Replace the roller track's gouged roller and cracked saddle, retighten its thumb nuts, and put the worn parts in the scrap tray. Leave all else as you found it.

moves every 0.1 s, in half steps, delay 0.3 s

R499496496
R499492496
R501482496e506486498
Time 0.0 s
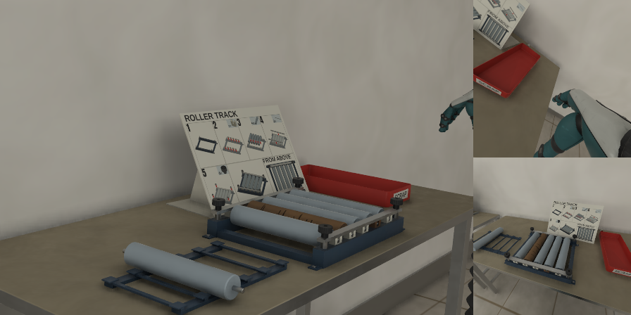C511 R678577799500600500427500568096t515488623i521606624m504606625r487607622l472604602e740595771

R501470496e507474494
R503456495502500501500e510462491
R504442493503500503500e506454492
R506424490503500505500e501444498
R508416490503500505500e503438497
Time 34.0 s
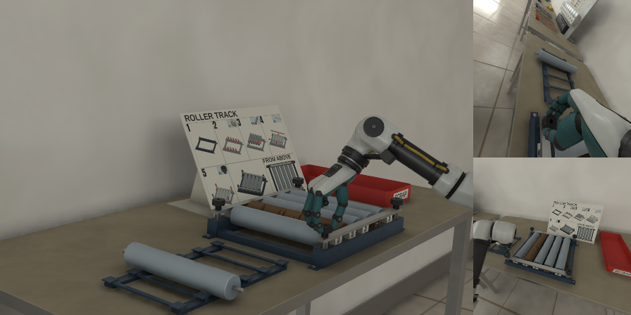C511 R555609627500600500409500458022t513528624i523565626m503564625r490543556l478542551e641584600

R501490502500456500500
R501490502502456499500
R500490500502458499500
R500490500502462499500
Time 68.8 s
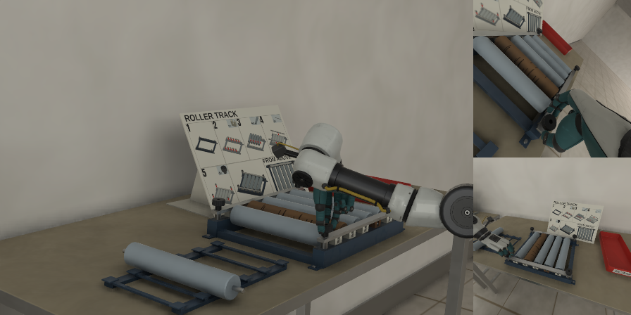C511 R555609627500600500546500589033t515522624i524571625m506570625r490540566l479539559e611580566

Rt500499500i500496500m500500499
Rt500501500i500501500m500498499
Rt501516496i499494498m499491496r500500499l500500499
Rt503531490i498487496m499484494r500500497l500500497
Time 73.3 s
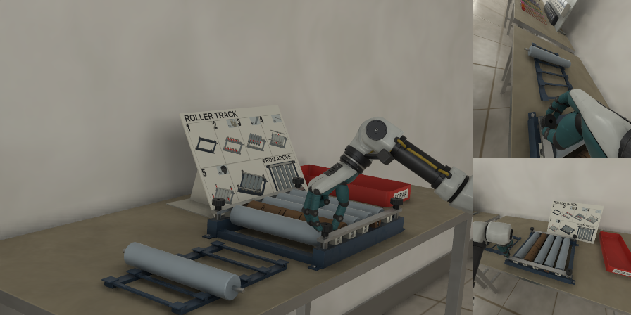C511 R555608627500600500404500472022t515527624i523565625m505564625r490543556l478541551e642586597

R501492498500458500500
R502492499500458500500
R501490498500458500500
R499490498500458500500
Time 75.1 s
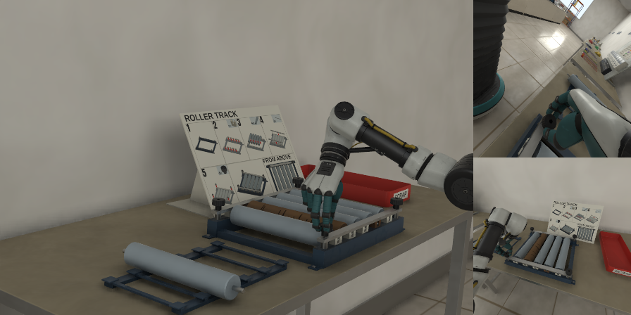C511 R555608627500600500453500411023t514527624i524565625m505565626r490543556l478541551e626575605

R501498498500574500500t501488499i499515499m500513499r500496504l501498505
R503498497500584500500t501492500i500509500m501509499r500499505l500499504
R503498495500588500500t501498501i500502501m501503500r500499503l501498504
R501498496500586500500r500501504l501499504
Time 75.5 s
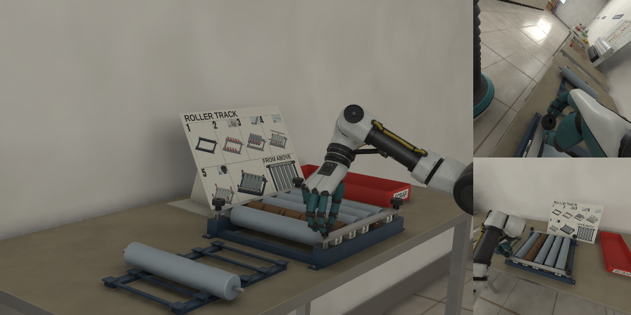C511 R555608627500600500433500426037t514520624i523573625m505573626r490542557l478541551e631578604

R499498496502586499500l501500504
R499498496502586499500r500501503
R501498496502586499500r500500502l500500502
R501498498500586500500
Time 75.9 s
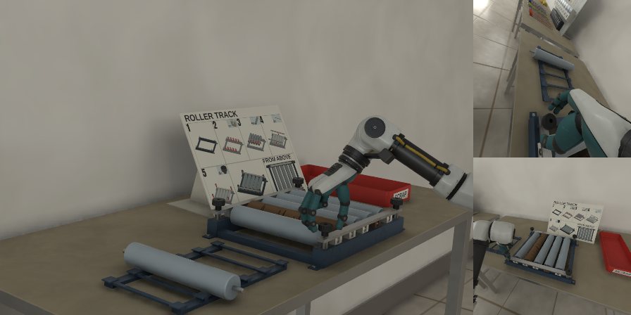C511 R555608627500600499403500474048t515515625i523578626m506578625r490541562l479539557e641585599

R501496498500586500500r500499501
R501498498502586499500r500499501
R501498496501586498500
R499498496501586498500
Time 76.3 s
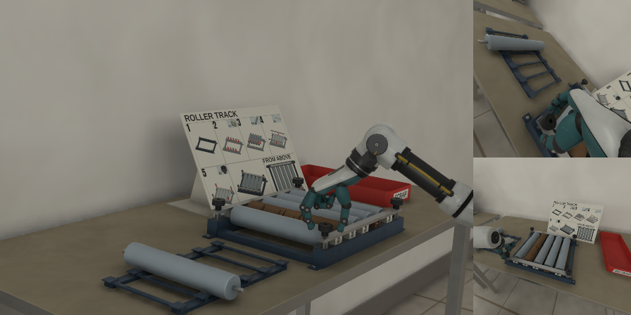C511 R555608627500600499405500531047t515516625i523578626m506578625r490541565l479539560e641591585

R499498496501586498500
R499500496501586498500
R499498496499586498500
R499498496499586498500
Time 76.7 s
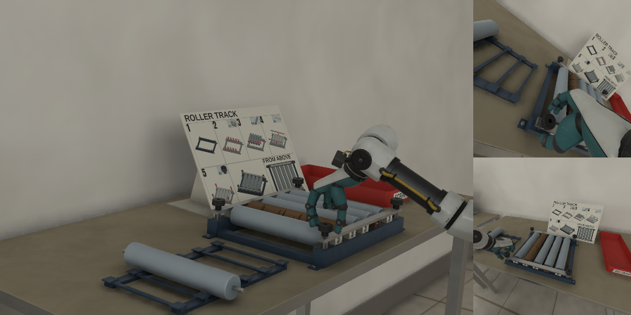C511 R555608627499600500436500577047t515516625i523578626m506578625r490540566l479539560e633592570

R499498496499588498500
R499498498501588498500
R499498498501584498500
R499496498502570499500
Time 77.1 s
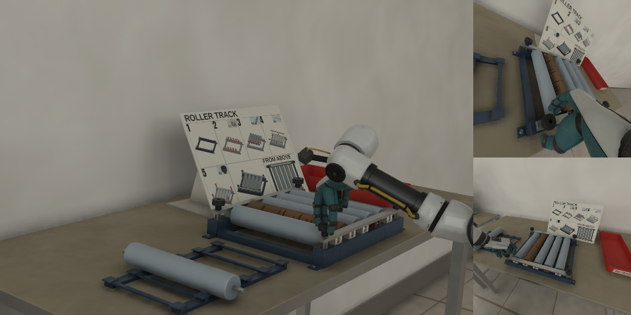C511 R555608627499600500488500599047t515516625i523578626m506578625r490540566l479539560e624588563

R501496498500552500500
R501496498500530500500
hold
hold
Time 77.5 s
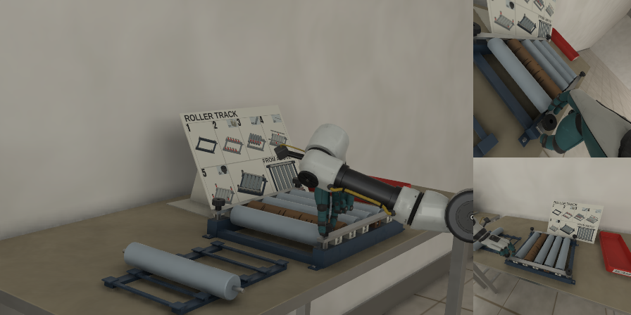C511 R555609627500600500538500592047t515516625i523578626m506578625r490540566l479539560e613582565

hold
Rt500505500i501494500m500495500
hold
Rt500505500i500494500m500495500
Rt500505500i500494500m500495500
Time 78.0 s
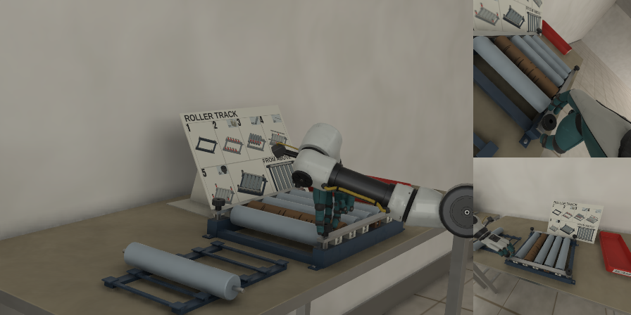C511 R555608627500600500546500589047t515516625i523578626m506578625r490540566l479539560e611580566

Rt500505500i500494500m500495500
Rt500505500i500494500m500495500
Rt500505500i500493500m500495500
Rt500501500i500496500m500495500
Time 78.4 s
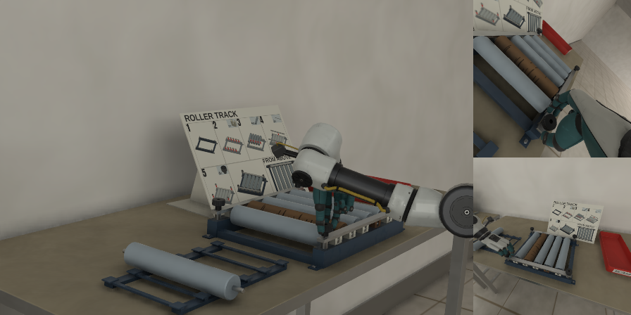C511 R555608627500600500546500589035t515521625i524571626m506572625r490540566l479539560e611580566

Ri500499499m500495500
Rt501511497i499493498m500497498
Rt502527491i498486495m500490495r500500498l500501498
Rt503533488i497483494m500487494r500500497l501500497
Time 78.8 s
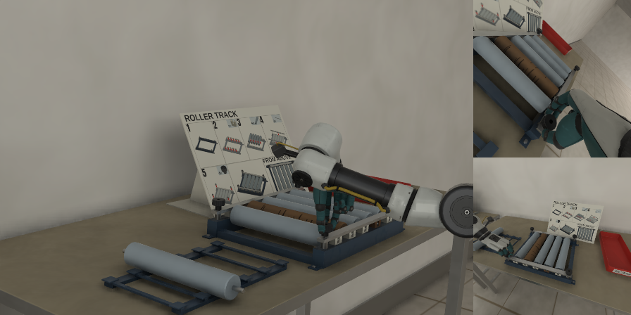C511 R555608627500600500546500589026t515524625i524565626m506566626r490540566l479539560e611580566

Rl501500497
Rt503530489r500500497l501500497
R501496498500492500500r500500497
R501496498500484500500l500500498
R501494498500472500500r500500497l500500498
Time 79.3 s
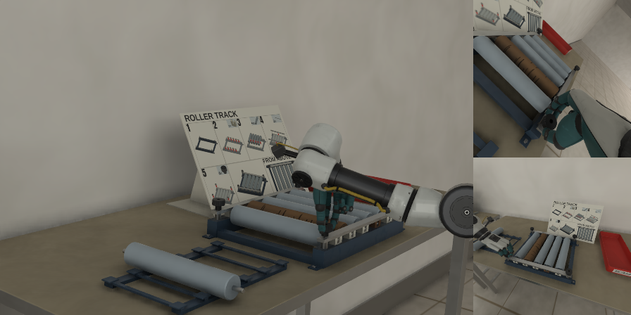C511 R555609627500600500546500589023t515527624i524564626m506565625r490540563l479539557e611580566

R501494498500462500500
R501494498500458500500r500501497l500501498
R501494498501456502500
R501496498501456502500
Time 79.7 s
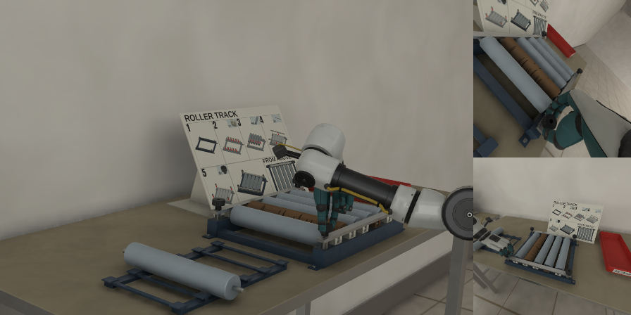C511 R555609627500600500538500593023t515527624i524564626m506565625r490540560l479539554e613582565

R501498498500456500500r499501499l500501499
R501496498500458500500
R501496498500458500500
R501496498500458500500r500501499l500501499
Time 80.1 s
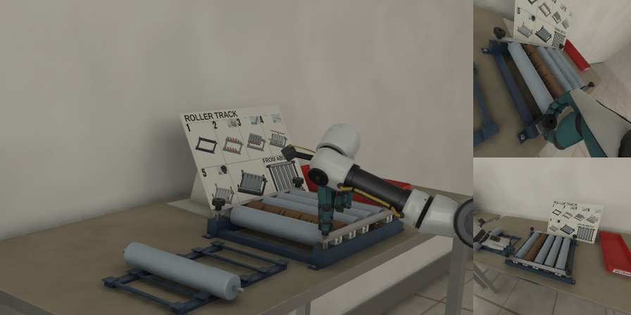C511 R555608627500600500510500599023t515527624i524564626m506565625r490541557l479540552e618585563

R501496498500458500500
R501496498501456502500t504532488i497482494m499486494r500501499
R501496498501456502500t504530489i497483495m499487495
R501496498500456500500
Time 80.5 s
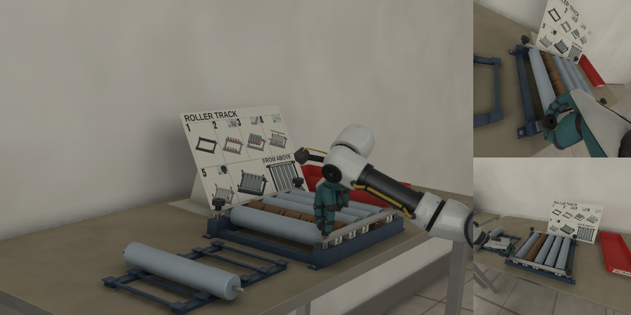C511 R555608627500600500482500598023t515527624i524564626m506565625r490542557l478541551e623588563

R501496498500458500500t504534486i497481493m500486493
R501496498500458500500t505537484i497479492m500484493
R501496498500458500500t505540481i496477490m500482491
R501496498500458500500
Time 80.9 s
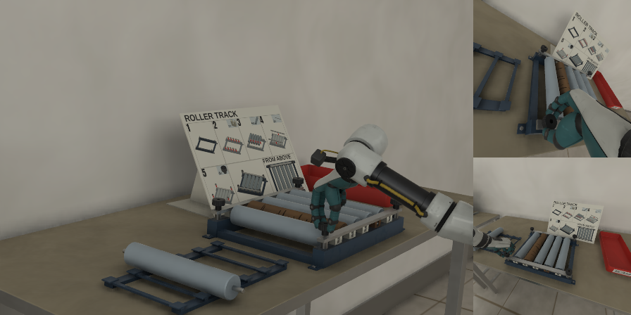C511 R555608627500600500455500589022t515527624i524565626m505565625r490543556l478542551e628590565

R501496498500458500500t504537484i497479492m500484493r500501500
R501494498501458502500t505540482i498476491m501482492
R502496499500456500500
R501496498500456500500t505540481m500482491
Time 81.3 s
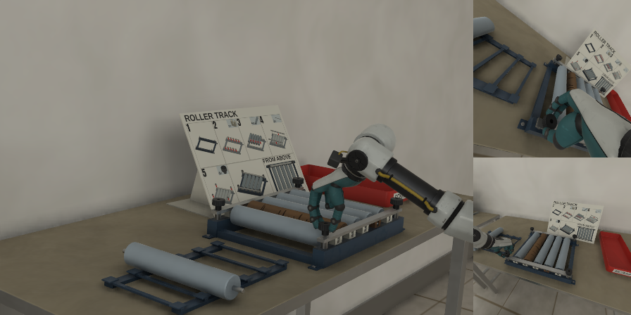C511 R555608627500600500432500573022t515528624i523565626m505565625r490543556l478542551e632591569

R501496498500456500500t505537484i494480492m499483492
R501496498500458500500t506533486i494483493m498485493
R501496498500458500500t507537484i494481492m499483492
R501496498498458501500t508540481i494478491m499481491
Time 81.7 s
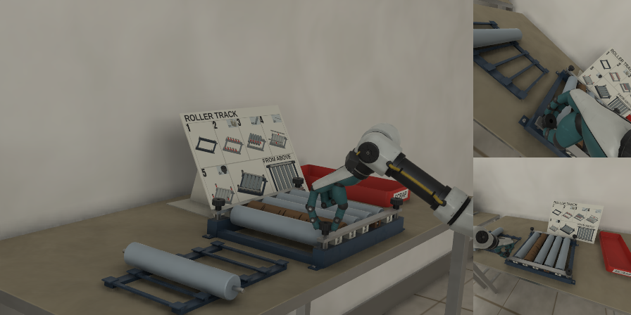C511 R555608627501600500414500551021t514528624i527563626m507565625r490543556l478542551e637592576

R501496498498456501500
R500496500498458501500
R499496498500458500500
R501496498500458500500
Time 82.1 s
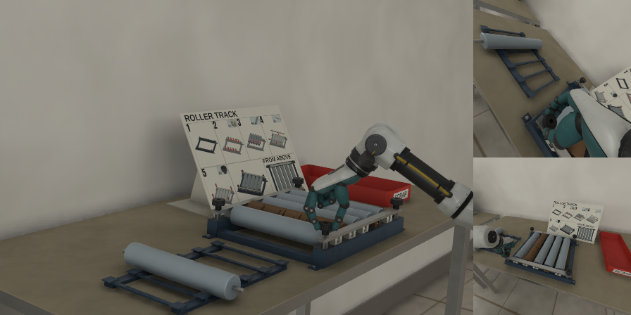C511 R555608627500600500403500524022t514528624i526564626m506565625r490543556l478542551e641591584

R501494498500456500500
R501496498500456500500t506537483i495478491m499483492
R499496498500456500500t507538483m499482492
R499496498498458501500t507540481i495477490m499481491
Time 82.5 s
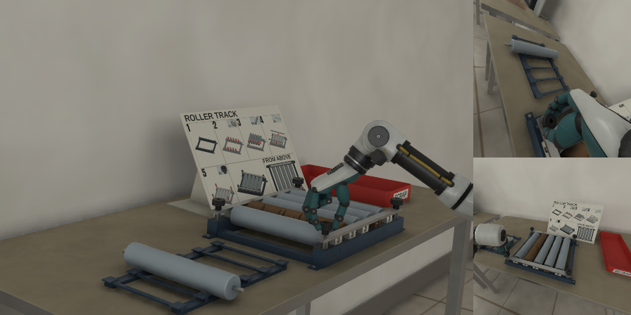C511 R555608627500600500400500496022t515528624i525564626m507565625r490543556l478542551e642588592

R499494498498458501500t506537483i496478491m499483492
R501494498500458500500t504530488i497482493m499487494r500500499
R501496498500458500500t504529489i497482494m499487495
R501496498500458500500
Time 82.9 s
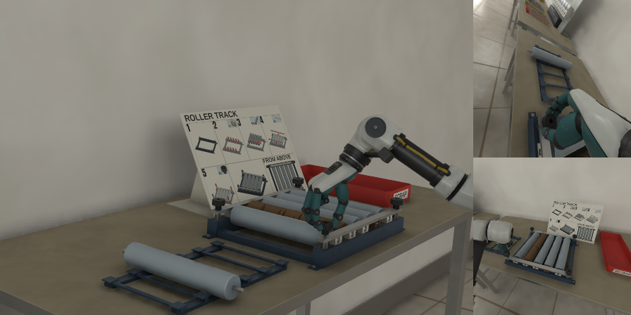C511 R555608627500600500405500468022t516527624i524564626m507565625r490543556l478542551e641585599

R501496498500456500500
R501496498500456500500
R499496498500458500500
R499494498500458500500
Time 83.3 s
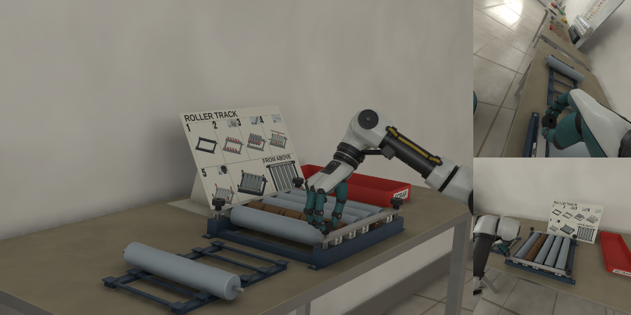C511 R555607627500600500418500443022t517527624i525565626m506565625r490543555l478542551e637581603

R501494498500458500500t502529489i496481493
R501494498500466500500
R501496498500474500500
R501496498500486500500
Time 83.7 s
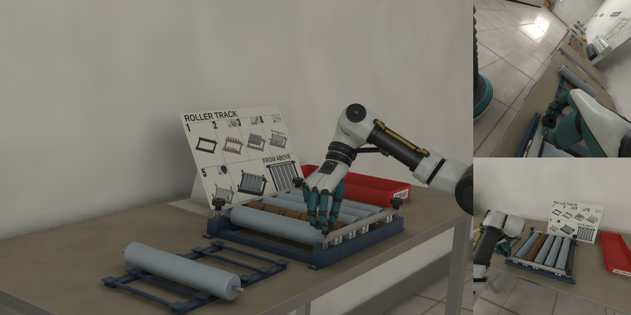C511 R555607627500600500438500422022t517527624i525565626m506565625r490543555l478542551e631577605

hold
hold
hold
hold
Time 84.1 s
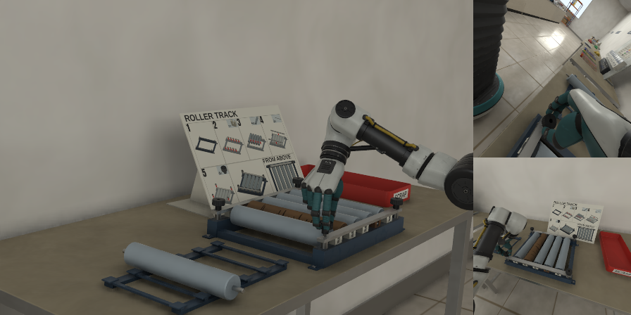C511 R555607627500600500453500412022t517527624i524565626m506565625r490543555l478542551e626575605

Rt501529489
hold
hold
R501484498
R499472496
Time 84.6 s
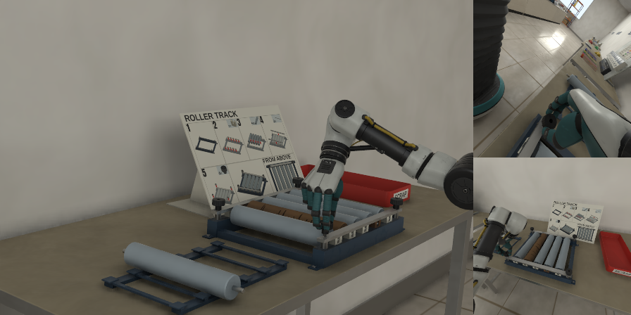C511 R555607627500600500453500411022t516527624i524565626m506565625r490543555l478542551e626575605

R495462491
R491462482
R482476465
R475490453
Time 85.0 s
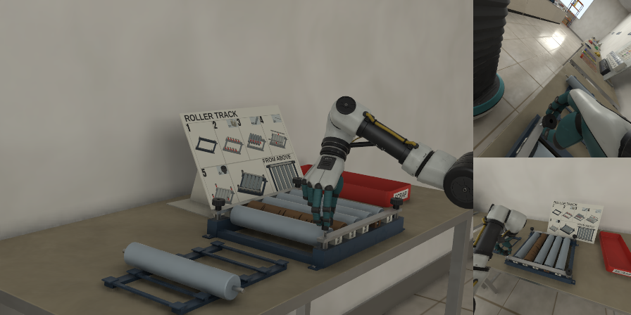C511 R555604627500600500453500412022t515527624i524565626m506565625r490543555l478542551e625574605

R468502444
R467504445
R467508445
R469512446
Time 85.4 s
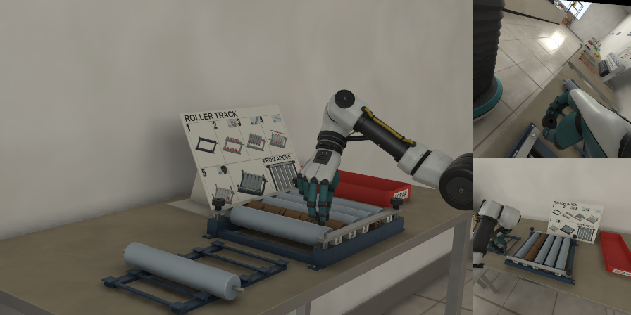C511 R551601621500600500453500411022t515527624i524565626m506565625r490543555l478542551e622575602

R475524455
R482538465
R489552476
R493556483
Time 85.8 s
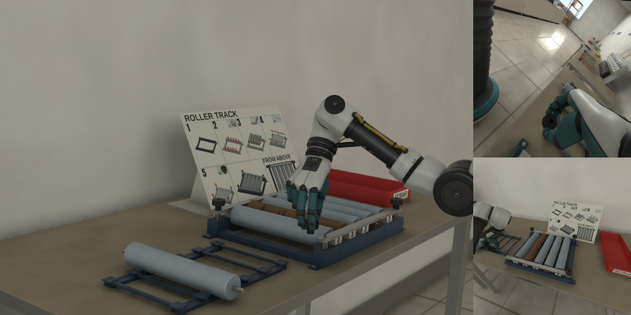C511 R545603611500600500453500412022t515527624i524565626m506565625r490543555l478542551e617576594

R497558490
R498556494
R501548496
R501536498
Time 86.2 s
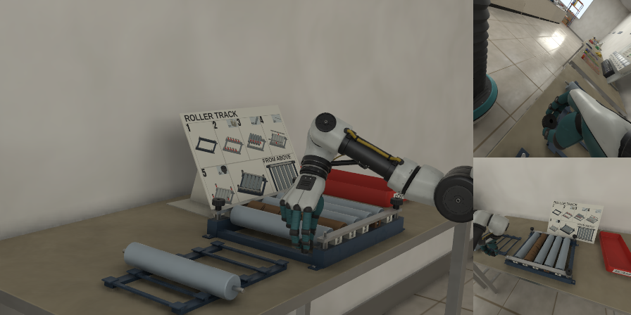C511 R543614607500600500453500411022t515527624i524565626m506565625r490543555l478542551e616578589

R501518498
hold
hold
hold
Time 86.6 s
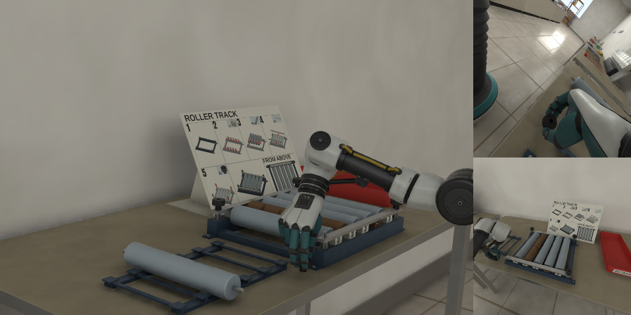C511 R542623607500600500453500412022t515527624i524565626m506565625r490543555l478542551e616579587

R501502498
R501508498
R501510498
R500508500
R500506500
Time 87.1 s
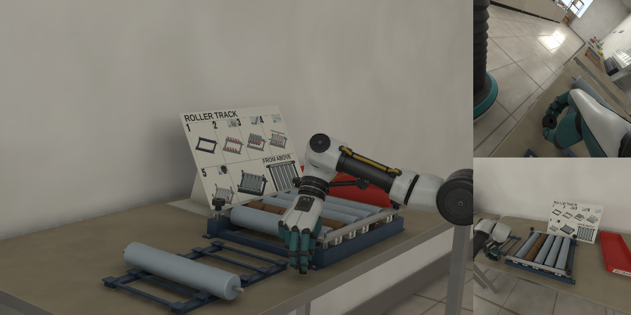C511 R542624607500600500453500411022t515527624i524565626m506565625r490543555l478542551e616579587

hold
R501502498t504531489m499486494
Rt504534486i497479492m499484493
Rt505538483i497477491m499482492
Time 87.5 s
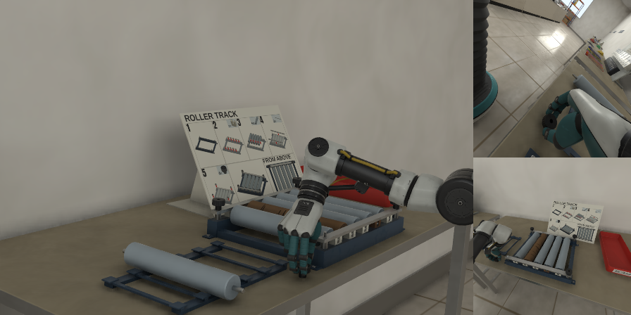C511 R542626607500600500453500412022t515527624i524565626m506565625r490543555l478542551e616579587

Rt505540482i496477491m500482492
hold
R501500498t502522493i497489496m500491496
Rt501500500i501500500m499500500
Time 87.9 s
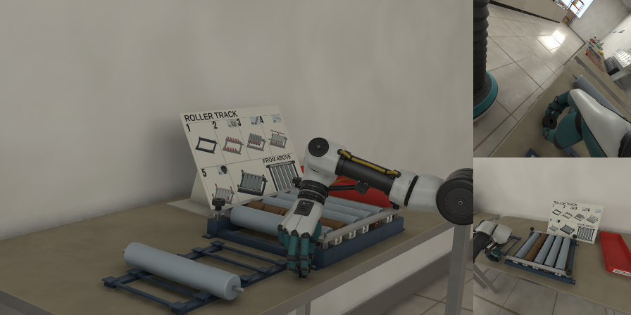C511 R542626607500600500453500412021t515527624i526563626m505565625r490543555l478542551e616579587

R501498498t500498500i501502500m499502500
Rt500496500i500504500m500504500
R501494498t500491499i500512499m500510500r500499502l500499501
R501484498t500487499i499515499m501515500r500498506l501497503
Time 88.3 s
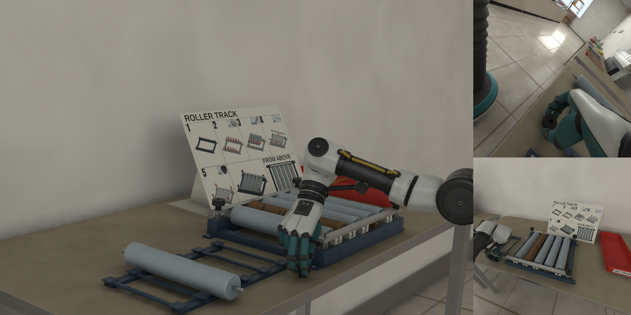C511 R542626607500600500453500412024t515526624i526565626m505566625r490543555l478542551e616579587

R501468498t500492500i498510500m501509500r500499504l500499504
R501456498r500497504l500499503
R501450498r500499505l500499506
R501446498t500501500
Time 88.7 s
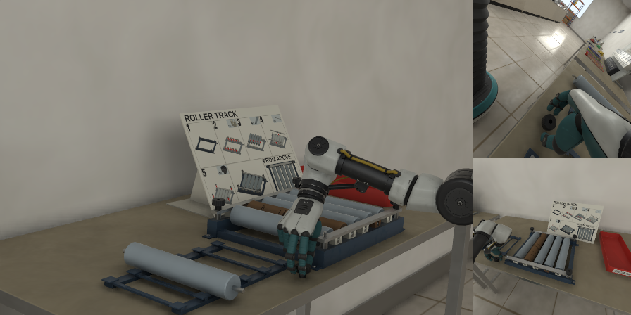C511 R542624607500600500453500412048t515515624i525578625m506578625r490541559l478540553e616579587

R502450499i500499500r500501503l501500504
R499460498r500500502
R499474498
R499484496
